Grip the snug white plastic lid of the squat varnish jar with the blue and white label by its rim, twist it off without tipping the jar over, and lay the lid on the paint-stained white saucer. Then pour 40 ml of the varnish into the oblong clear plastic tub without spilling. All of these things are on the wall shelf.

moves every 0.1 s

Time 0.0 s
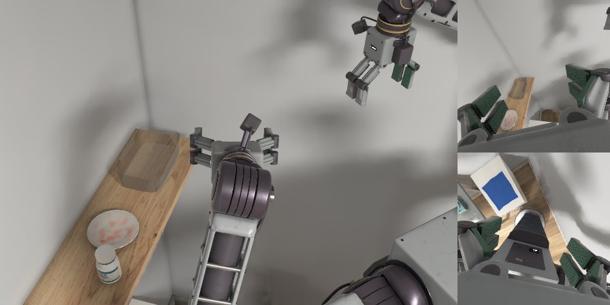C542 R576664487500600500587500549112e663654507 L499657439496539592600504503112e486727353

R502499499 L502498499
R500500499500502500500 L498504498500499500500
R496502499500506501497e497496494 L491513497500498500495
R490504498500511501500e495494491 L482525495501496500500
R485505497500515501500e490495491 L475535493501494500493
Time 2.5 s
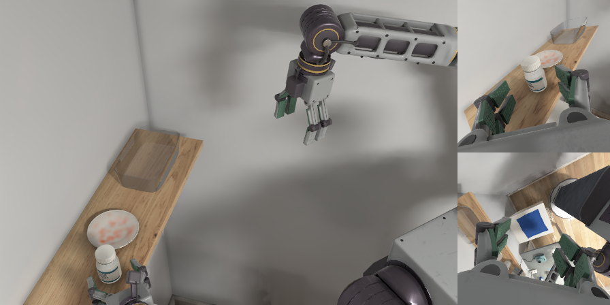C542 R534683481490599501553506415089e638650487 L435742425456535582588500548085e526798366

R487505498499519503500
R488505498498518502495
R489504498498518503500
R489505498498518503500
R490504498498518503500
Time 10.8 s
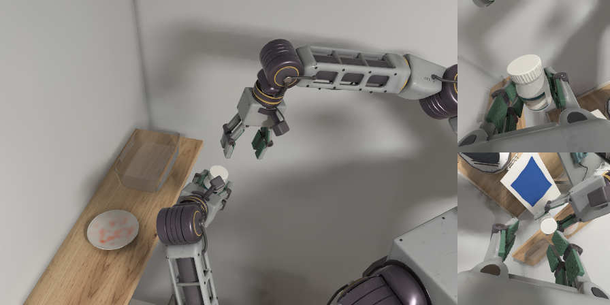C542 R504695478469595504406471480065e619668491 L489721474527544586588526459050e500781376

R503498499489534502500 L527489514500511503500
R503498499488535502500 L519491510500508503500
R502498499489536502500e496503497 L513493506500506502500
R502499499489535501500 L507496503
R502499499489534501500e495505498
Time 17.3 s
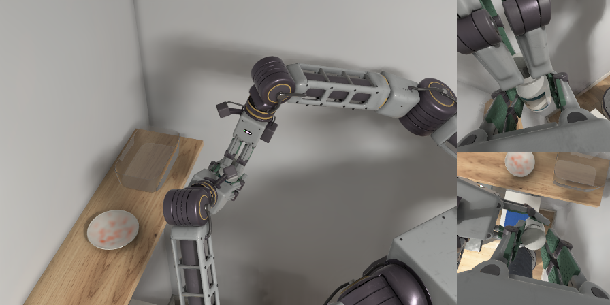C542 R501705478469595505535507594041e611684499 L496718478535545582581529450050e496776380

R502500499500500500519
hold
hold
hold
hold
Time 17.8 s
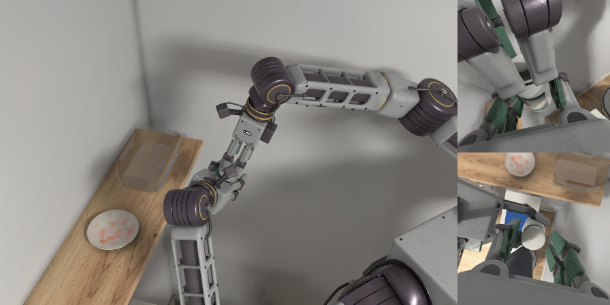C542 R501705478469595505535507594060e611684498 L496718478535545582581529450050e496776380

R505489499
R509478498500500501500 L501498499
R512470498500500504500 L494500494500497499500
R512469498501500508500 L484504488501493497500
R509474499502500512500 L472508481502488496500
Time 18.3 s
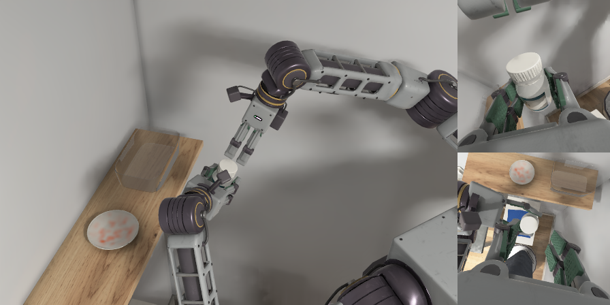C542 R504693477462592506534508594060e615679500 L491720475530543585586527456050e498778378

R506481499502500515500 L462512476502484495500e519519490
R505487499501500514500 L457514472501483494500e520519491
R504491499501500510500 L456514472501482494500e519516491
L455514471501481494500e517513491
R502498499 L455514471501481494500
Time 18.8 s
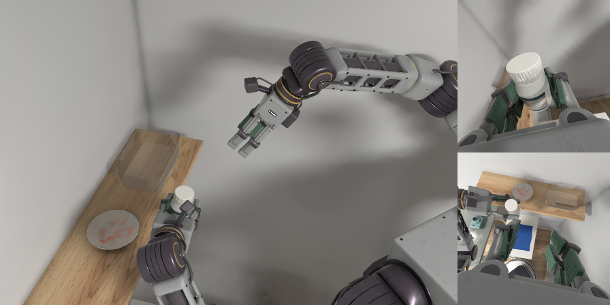C542 R506688477446584508532512594060e623678508 L467728461506538592598517487050e509788373

L455514471502482494500
L455514471502481494500
R503498500500500501500 L455514471502481494500
L456513471501481494500e508505498
L458514472501482495500e506504500
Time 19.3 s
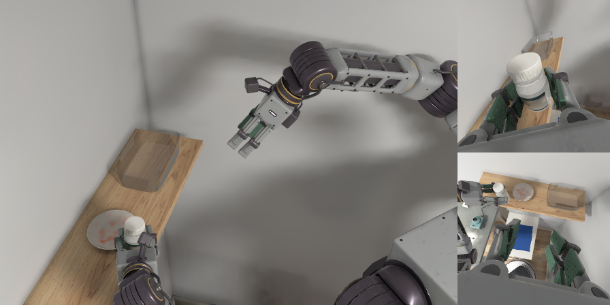C542 R506688477445583508532512594060e624679509 L442737445479536591598505521050e515792369

L459516474502483495500e506504500
L468521482501487496500e507505500
L479525492
L490522499500498500500
L497515501
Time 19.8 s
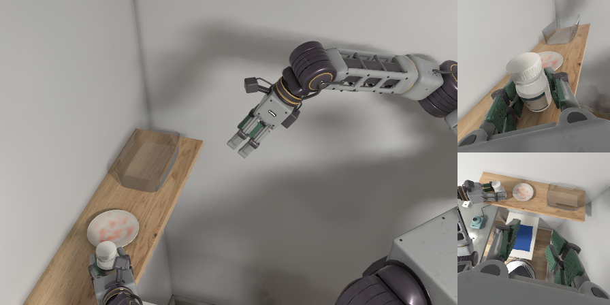C542 R505688477446584508532512594060e624679509 L428749440468536588594500535050e520795369

L501507500
L501502500500500500518
hold
hold
hold
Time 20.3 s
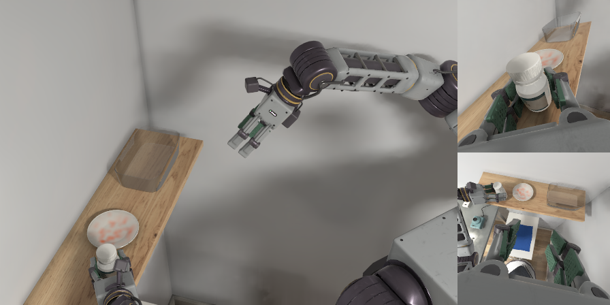C542 R506688477446584508532512594060e624679509 L428750440468536588594500535052e521796370

hold
R502499499
hold
L502494499497500499500
L502490500494499498500
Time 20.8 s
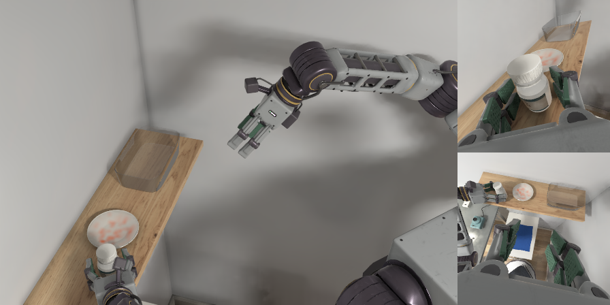C542 R506688477446584508532512594060e623679509 L428749440468539586594500535068e520795369

L502486501490499497500
L501482501487500495500
L501478501486501494500
L501478501485501494500
L501478501484500495500
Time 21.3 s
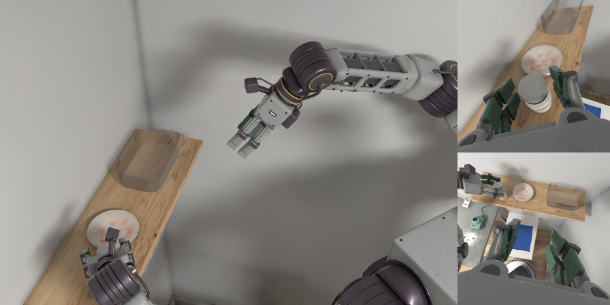C542 R505688477446584508532512594060e623679509 L428740441473562574594500535068e505780363

L502477501485500495500
L502478501486500495500
L502480501487500495500
L502484500490500496500
L501489499493500497500
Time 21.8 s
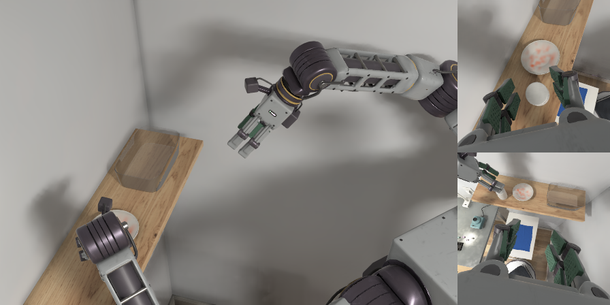C542 R506688477446584508532512594060e624679509 L428731441479580557594500535068e491758359

L501494499496500499500
hold
L502498500
hold
L503498500500500500494
L503500500
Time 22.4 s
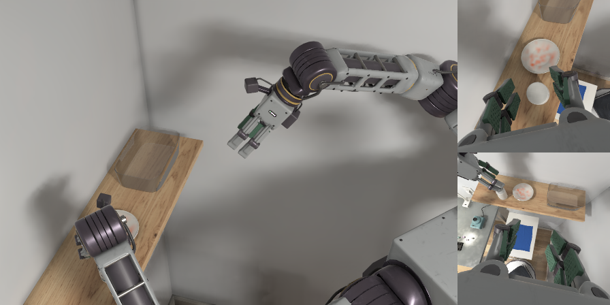C542 R506688477446584508532512594060e624679509 L428730441479581555594500535067e490755359

L503502501
L503501501
hold
hold
L502498499501500500496
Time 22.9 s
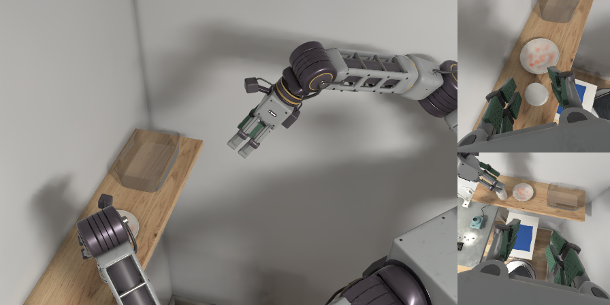C542 R506688477446584508532512594060e624679509 L428731442479581555594500535062e490756359

hold
L502499500
L502499500500500500460
L502499499499500500460
L502498499500500500460
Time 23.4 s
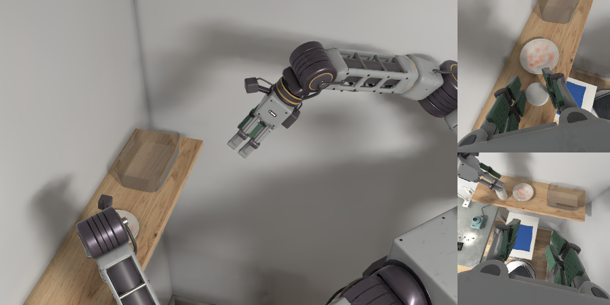C542 R506688477446584508532512594060e624679509 L428732442480581555594500535043e490756359

L502498500500500500490
L502497500500500501490
L502493499500500501490
L502488499
L502483499
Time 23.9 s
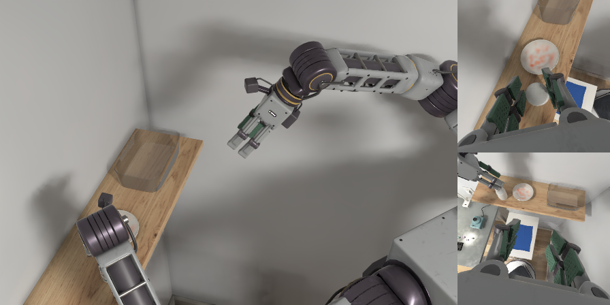C542 R506688477446584508532512594060e624679509 L428730442479581555594500535042e490755359

L502481500
L502485500
hold
hold
hold
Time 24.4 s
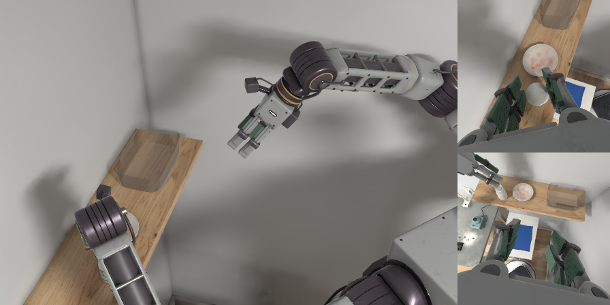C542 R506688477446584508532512594060e624679509 L428725442479581555594500535042e488751359

hold
hold
L501493509500498500500
L499489520500495500500
L498488528500493500500
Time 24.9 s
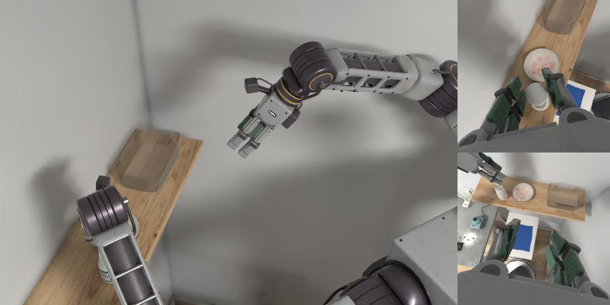C542 R506688477446584508532512594060e624679509 L427722448477581553592500539042e487746359

L498489532501492501500
L497494534501491501500
L497511534501491501500
L497528533501492501500
L498535528501494500500
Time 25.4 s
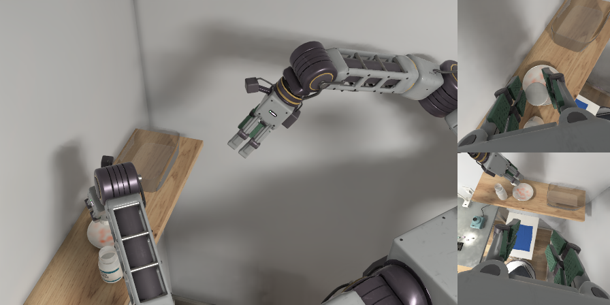C542 R506688477446584508532512594060e624679509 L425729466469582549585501553042e484726356

L498533521502495500500
L500532515502496500500
L502533509501497501500
L502530504
L502522501
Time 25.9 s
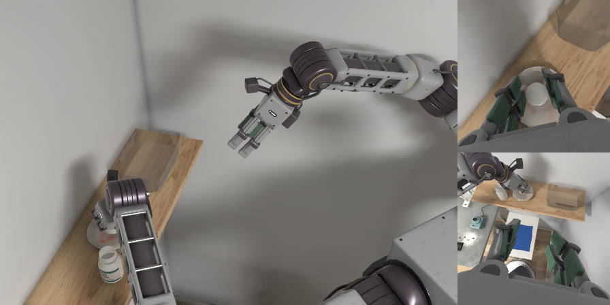C542 R506688477446584508532512594060e624679509 L424747473466581548581500558042e484723356

L502513498500500500500e501508499
L503505497e500500500
L504501497500500500514
L504498498500500500511
hold
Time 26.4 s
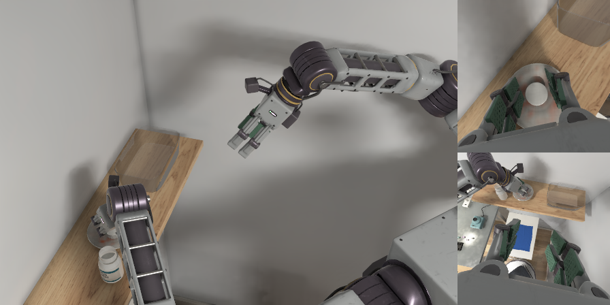C542 R506688477446583508532512594060e624678509 L424749473466581548581500558054e485728356

L502498498
hold
hold
hold
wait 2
L504498497
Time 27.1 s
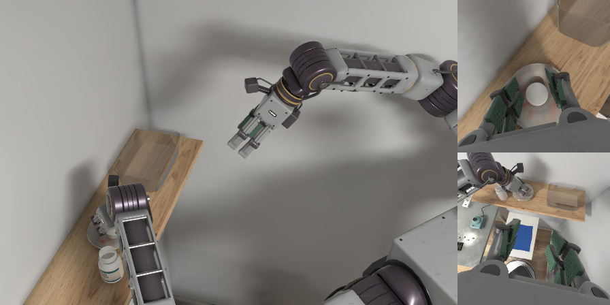C542 R506688477446584508532512594060e624678509 L424749473466581548581500558053e484727356

L504498496
L503499497
hold
hold
L504488497501498501500
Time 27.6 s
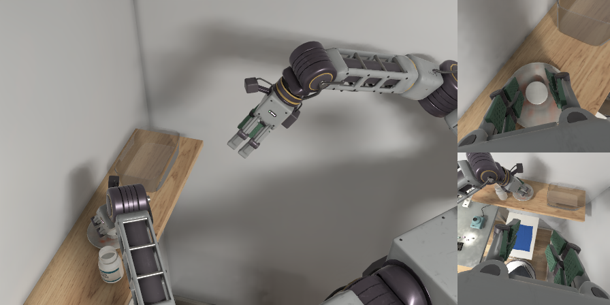C542 R506688477446584508532512594060e624678509 L424749472466581548581500558053e485729356

L506479495501496502500
L512475491502494503500
L517475486503492504500
L523478481503490505500
L530481475503489505500
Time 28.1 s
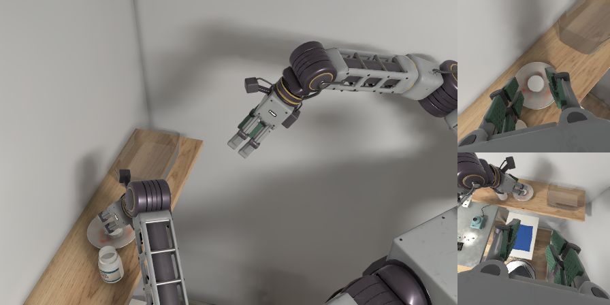C542 R506688477446584508532512594060e624678509 L432737465453575546572502569053e487742356

L536483471503488505500
L538484469503487506500
L536487468504486506504
L528493468504485506500
L518499470504485507514
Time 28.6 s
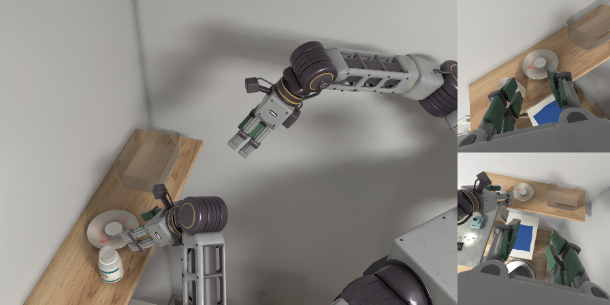C542 R506688477445583508532512594060e623679509 L449731448434565538552503585060e495761354

L508505473504485507500
L501509476504484506511
L498511477503485506500e517508484
L498510480503487506504e515501479
L499506484503491505500e512498483
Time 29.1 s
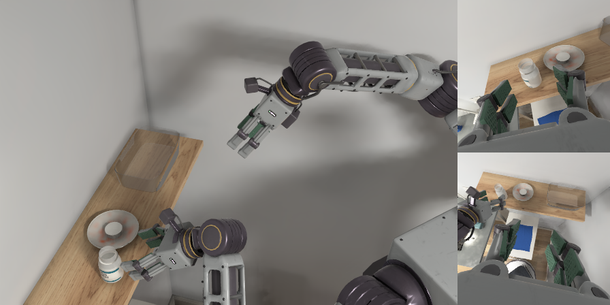C542 R505688477446584508532512594060e623679509 L448737436420555524529500596080e505769346

L500503490502494503500e506498490
hold
hold
hold
hold
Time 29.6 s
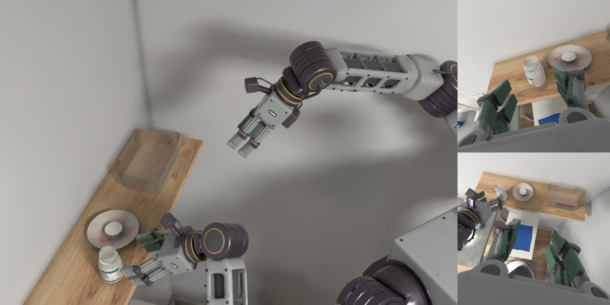C542 R506688477446584508532512594060e623679509 L447738435418553521525500597080e507769344

hold
L501499500
L500499501
hold
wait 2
L495503502
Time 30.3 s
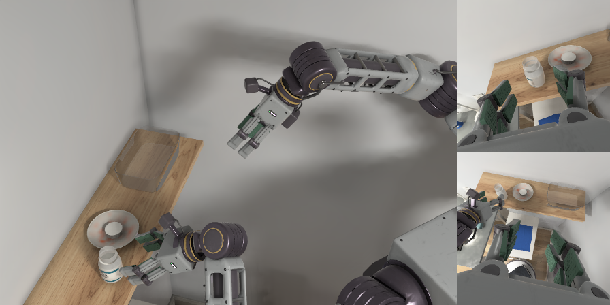C542 R506688477446584508532512594060e623679509 L447738435418553521525500597080e506768344

L487508504500500500497
L478513507
L473516508500500500493
L474517508
L478515507
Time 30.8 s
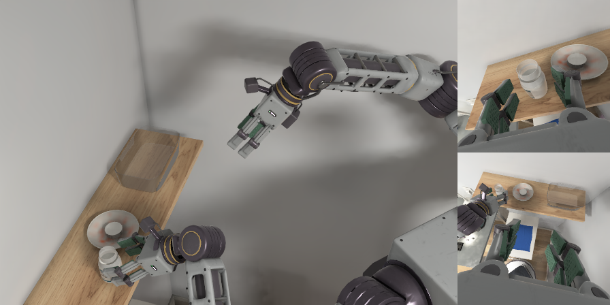C542 R505688477446584508532512594060e623679509 L435746439418554521525500597073e505767344

L483511504500500501497
L489508502
L495503501
hold
hold
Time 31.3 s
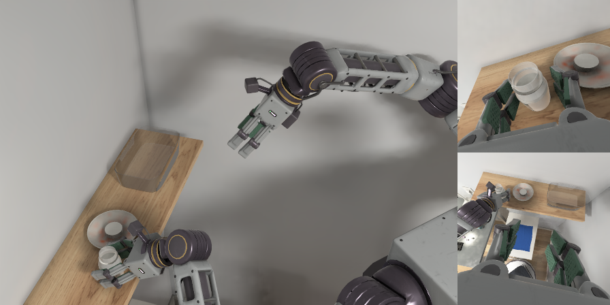C542 R506688477446584508532512594060e623679509 L428750441418553521525500597070e505767345

L502498500500500500496
L501499500
hold
hold
L501498499500500501460
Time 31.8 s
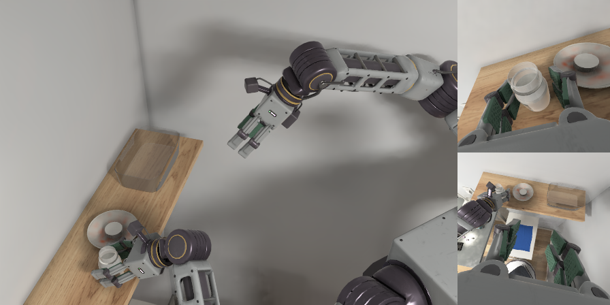C542 R506688477446584508532512594060e623679509 L428751441418553521525500597066e505767345

L502498499500500501460
L502498500500500500460
L502498500500500500490
L502497499500501500490
L504491499500500500490
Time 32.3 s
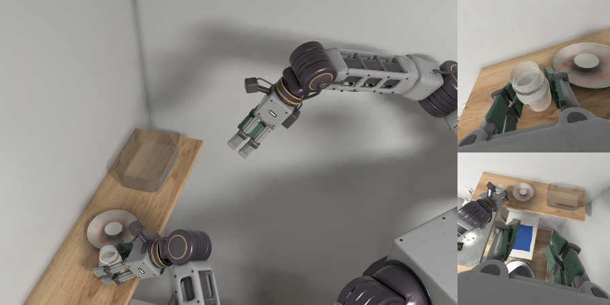C542 R506688477446584508532512594060e623679509 L428750441418553521525500597051e505767345

L506483498
L508476498
L509474498
L508476498e492490502
L506483498e494492501
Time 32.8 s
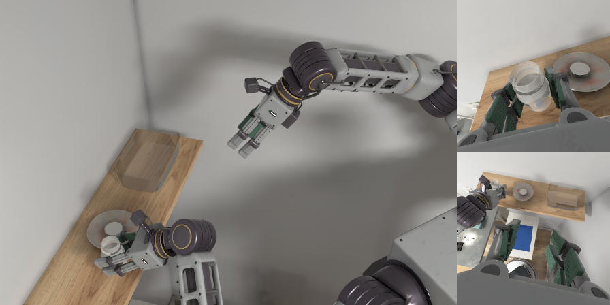C542 R506688477446584508532512594060e623679509 L431740440418553521525500597050e502764346

L503490499e497497499
Le498498499
hold
L502498499
L503497501500501500500
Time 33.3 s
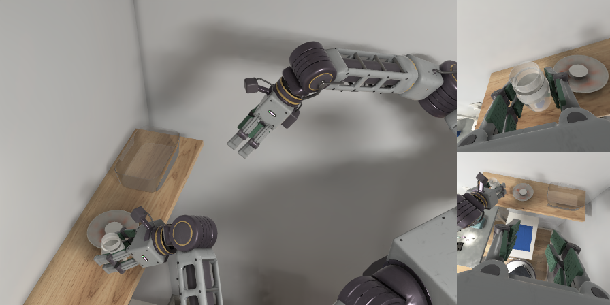C542 R505688477446584508532512594060e623679509 L432738440418553521525500597050e501762346

L504496508501504500500
L505494517501508500500
L507491528500512500500
L509488537500515500500
L510487542500517501500
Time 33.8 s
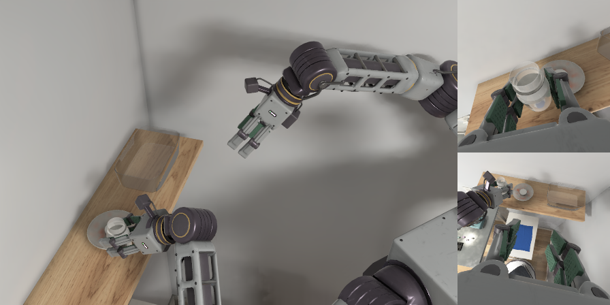C542 R506688477446584508532512594060e623679509 L434736452423553534540500592050e497758349

L510487543501519501500
L511487542501519500500
L511487542501519500500
L511489543501519500500e486466506
L511490542501518500500
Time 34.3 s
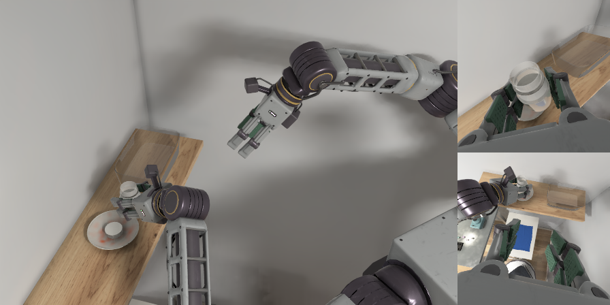C542 R506688477446584508532512594060e623679509 L439731475438553558568500573050e489744352

L510491537501514499500
L509493533503510497500
L508494530504507496500
L507495526504502495500
L507495524505499493500e498446512
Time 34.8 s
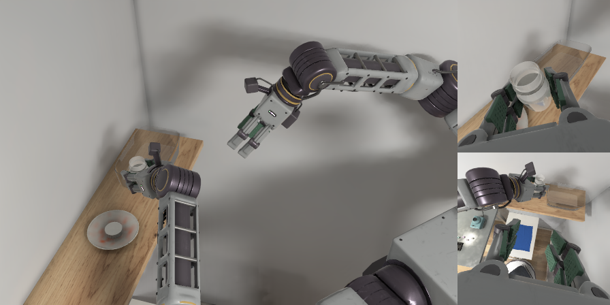C542 R505688477446584508532512594060e624679509 L442728493451554569579493562050e484718356

L508495524505498492500e499452517
L508496528506497491500
L509497534507496489500
L510498539508495487500
L511498543509495486500
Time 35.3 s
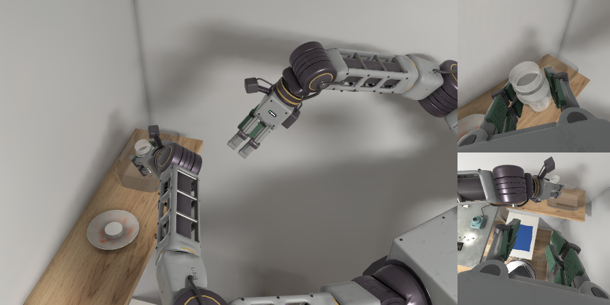C542 R506688477446584508532512594060e623678509 L446728510457555571571471565050e485694369

L512498545509495486500
L512499546509495485500
L512499545509494485500
L511499542509494486500
L510498537508495488500
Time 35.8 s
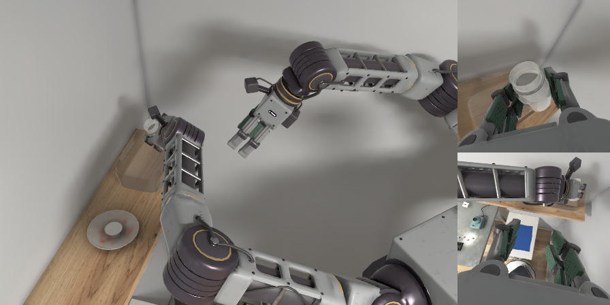C542 R506688477446584508532512594060e623678509 L451728535464555576552445565050e486683392

L508498528507497491500
L506498518505498494500
L503498508
hold
hold
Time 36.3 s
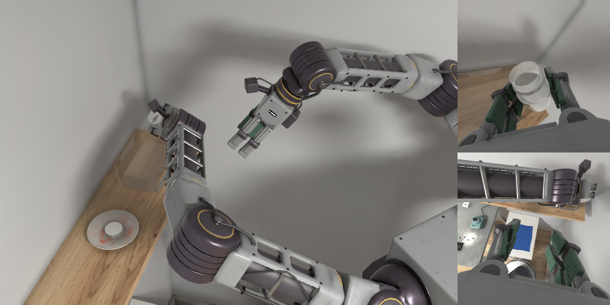C542 R506688477446584508532512594060e623678509 L453728544467553578544436563050e487682400

hold
hold
L503498499
hold
hold
